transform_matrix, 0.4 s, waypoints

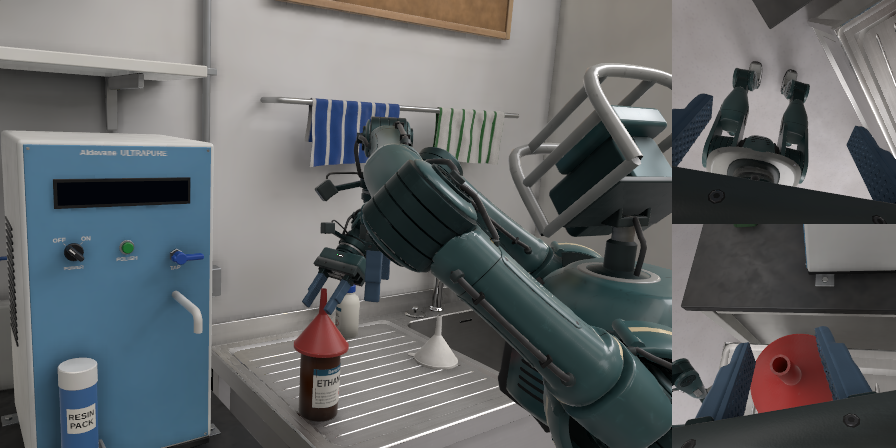R 501 -289 244, 36 61 -71, 86 -50 0, 50. L 352 -8 383, 0 0 -100, 0 -100 0, 110. Camera 259 817 617, 19 -97 -18, -98 -20 5
right matrix: 0.356 0.864 0.356 0.501 0.612 -0.503 0.610 -0.289 0.706 0.001 -0.708 0.244; gripper: 0.050
left matrix: 1.000 0.000 0.000 0.352 0.000 -1.000 0.000 -0.008 0.000 0.000 -1.000 0.383; gripper: 0.110

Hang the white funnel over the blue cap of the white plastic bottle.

right matrix: 0.425 0.805 0.413 0.458 0.572 -0.593 0.567 -0.351 0.702 -0.005 -0.713 0.274
